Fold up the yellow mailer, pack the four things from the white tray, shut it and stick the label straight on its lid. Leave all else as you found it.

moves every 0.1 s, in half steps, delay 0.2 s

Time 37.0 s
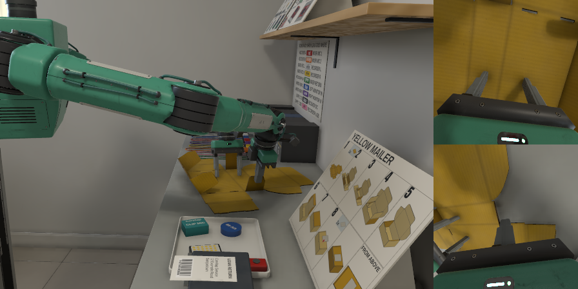C515 R539604526492596528525529408000e490533437 L517614565507596474404500474074e433552625

R488518548
R490526540494500499500
R490530532481500496500
R491530527469500491500e502484579
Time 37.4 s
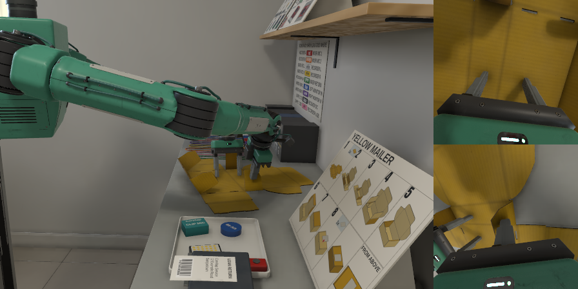C515 R536606537491594533525534409000e490536443 L517614565507596474404500474074e433552625

R493530519462500488500e501482587
R497512507471500492500e499484562 L497510499
R503482493492500498500 L498498497
R508450476504500500500 L496486493500494500490
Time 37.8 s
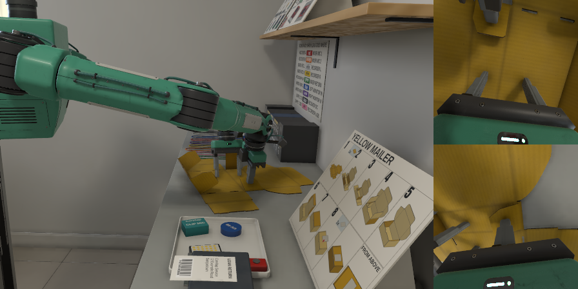C515 R535612543496599514526514404000e490534458 L517614565507596474404500474074e433553625

R506432461 L490474488499486498500
R508428457493500504500 L482472490498476497480
R520436464482500513500 L477482493498466497500
R525460480478498521540 L478494495496464498483
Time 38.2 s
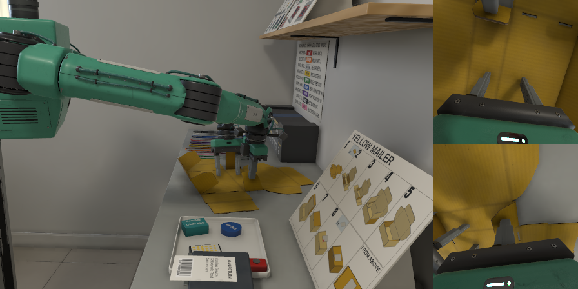C515 R536605539497599511526511404000e491529454 L517612564508596475405500469064e432552626

R526486493480498524500 L483498496496468498500
R525502498485498526500 L485498495496474498500
R516510499489500521500 L482496495498472497484
R499522498495500510500 L480494494498466497500
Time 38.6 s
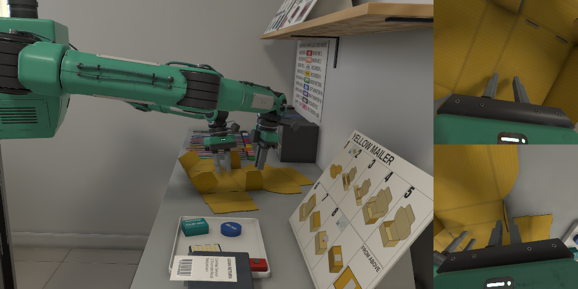C515 R541596534484599498526502403025e491525464 L513610563517596476415501447031e428554630

R489534497 L479494492496464498485
R488542496 L479498492496464498500
R488542500500500500485 L481510493496470498500e489512505
R488530503 L487528494499484498500
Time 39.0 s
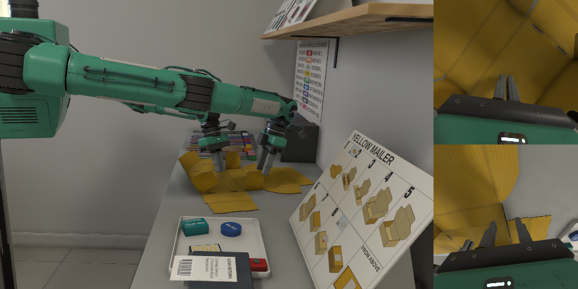C515 R543600534475597493526500403040e487529477 L509609562524595478430501429000e424556633

R488520503500500500460 L493534497500494500500
R493508500 L497530495
R496502498 L498520497
hold
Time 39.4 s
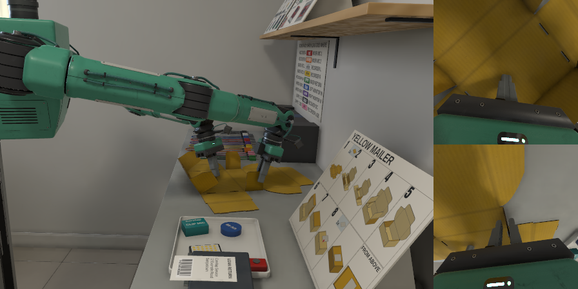C515 R541607535474596493526500403003e486533478 L507614561528594481441501419000e422559633

R496502498500500500500
hold
hold
R494500499500500500508
R490496499e500492493
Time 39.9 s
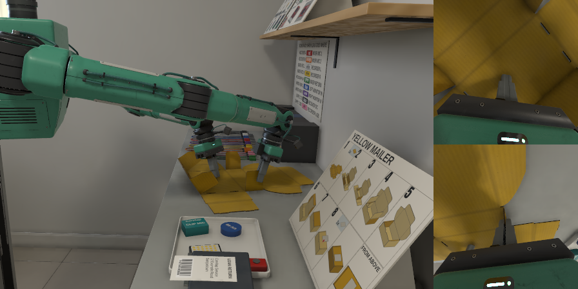C515 R541607535475597493526500403002e486533479 L507614561529594481441501419000e422559633

R485490498501500497500
R475484494501500497500
R467482492502500496500
R461482491503500498500
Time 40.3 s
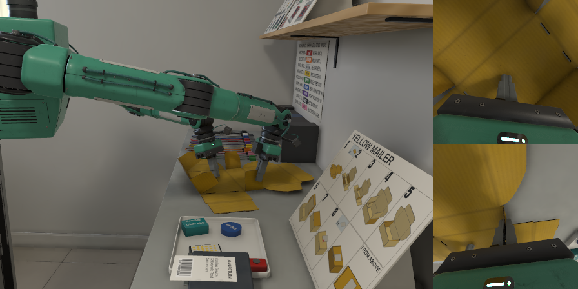C515 R540606535478597493526499404003e488532475 L507614561528594481441501419000e422559633

R456484490503498498500
R454488491503498498500
R453494489503498498508
R453500489502498496500
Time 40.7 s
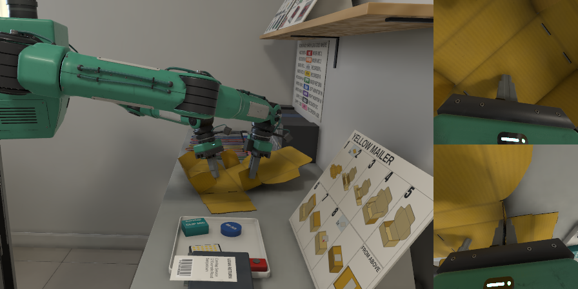C515 R532603532483598495526499403003e491528459 L506614560528594481441501419000e422559633

R459508491506500487500e503492453
R464514492508500476500
R469516491511498465500
R471518492510498460500
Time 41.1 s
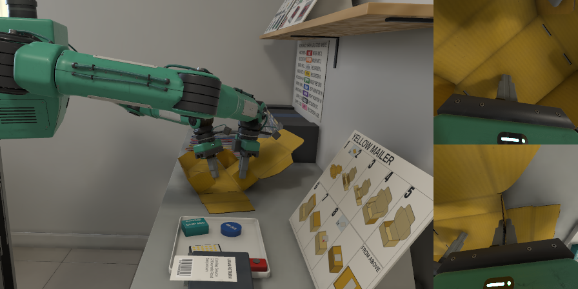C515 R526603530492600498526500403004e492527451 L506614560528594480441501419000e422559633

R478518495509498466500
R483516496508498471500 L502516499
R489514497505500482500 L502496499
R491510501505500490500 L501470502501496497514
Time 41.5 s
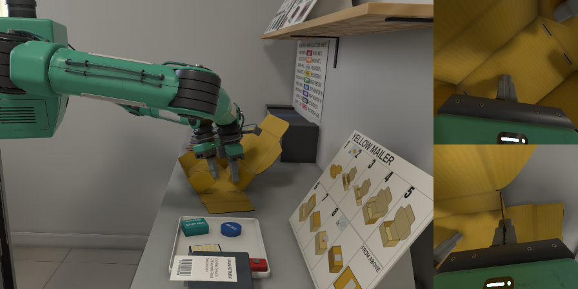C515 R521605529519598505526500403003e492524440 L506614560528594480441501419000e422559633

L498436515499480491510
R494502499501498497500 L489414531497462483521
R494500499499498498508 L481412541493450478500
L478418544494444475512
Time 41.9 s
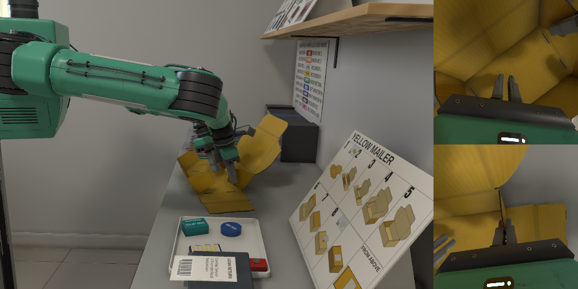C515 R521607529526596508526501403003e491525437 L506606563533593483449503414014e421558635

L475442542494444471500
L469466541496444467512
L464482544498446466500
L464492544496448467505e453530511
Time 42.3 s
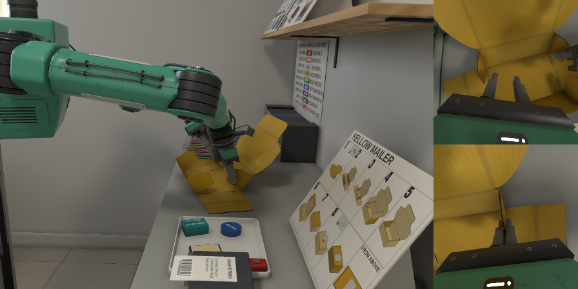C515 R520607529526596508527501404003e491525437 L501591573558582499493505400045e410558643

L472520539496458472500e459534502
Re502496506 L485550528497470481500e465538494
L497564514499484491500e478536488
L504562502501494497500e489526486
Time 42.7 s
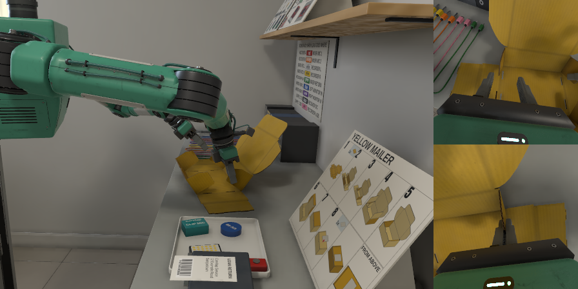C515 R520607529526596508527501404003e491525437 L495595581570569517524500403050e400565645

L503550498e495518489
L501538497499500503503
L507524500499500506500
L515514502499500506497
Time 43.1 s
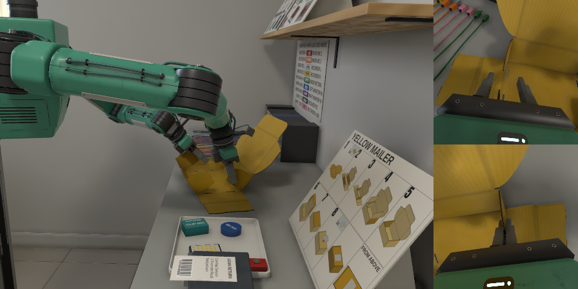C515 R520607529526596508527501404003e491524438 L496605582570568520527500404050e398569643

L522512505498500508500
L522518505497500511497
L521518503497500511500
L515516502496500509497
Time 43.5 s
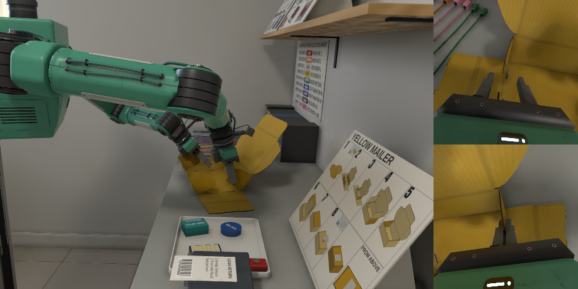C515 R520607529526596508527501404003e491524438 L499608582566573519527500404047e400570641

hold
L502502499500500500497
L499500498
hold
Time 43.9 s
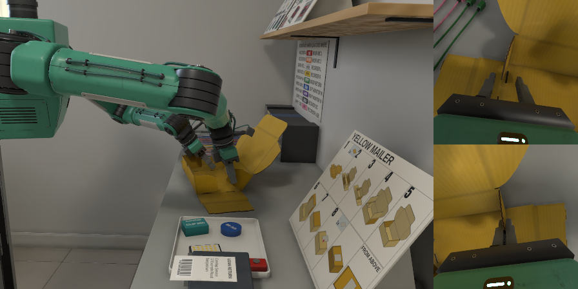C515 R520607529527596508527501404003e491524438 L502611583562577517527500404041e403569640

R499502498500500500504 L497500499500500500511
hold
hold
L500500500
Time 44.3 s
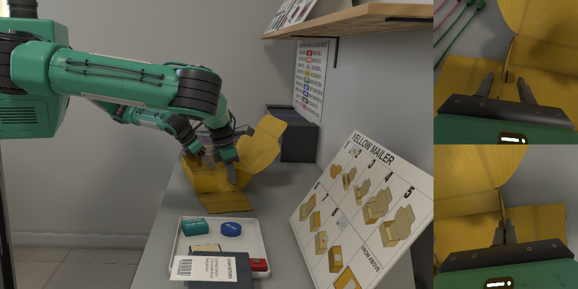C515 R520607529526596508527501404003e491524437 L502611583561577517527500404052e403569640

hold
R496502498499500498500
R494504499500500496500
R492506498502500492500
R491510496503500489500
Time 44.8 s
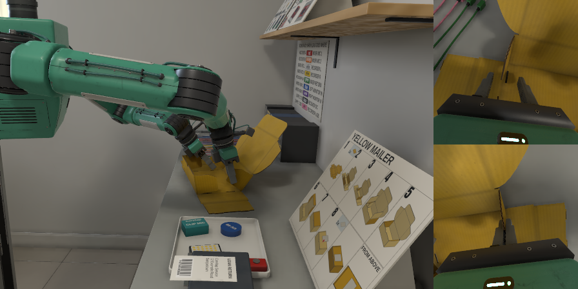C515 R520607529527596508527501404003e491524437 L502611583561577517527500404052e403569640

R487512494503500489500
R482516495502500492500
R481522496500498496500
R482526495499498498500
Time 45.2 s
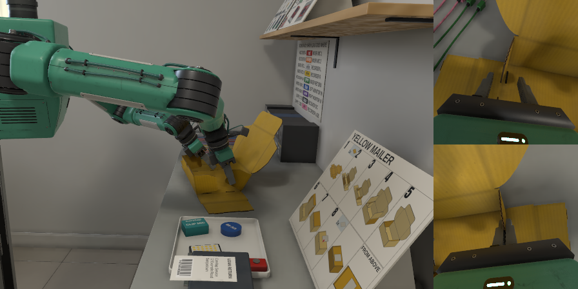C515 R519607529535593510526501403003e491525436 L503610583562577517527500404052e403569640

R483526496
R488526496
R491522496
R493520497
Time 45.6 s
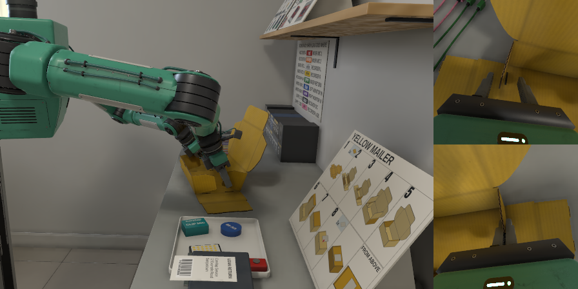C515 R516610528539591511526500404003e491527435 L502611583561577517527500404052e403569640

R493518497
hold
hold
hold
